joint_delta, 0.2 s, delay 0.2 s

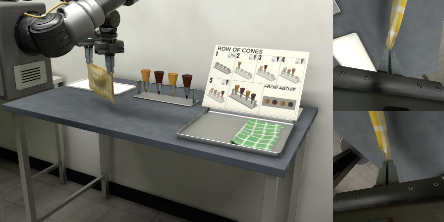R joints 117 19 -111 112 -69 19 120, 480 -136 1046, 0 1 -100, 88 -48 0, 2. L joints 114 1 -121 73 -68 32 42, 595 75 1046, -1 0 -100, -87 49 1, 3. Torso joints 755. Base. Camera -686 -1055 1369, 83 46 -32, 49 -87 0

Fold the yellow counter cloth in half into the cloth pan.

R508555504549482495582498 L492396459366510568395497 B500500500
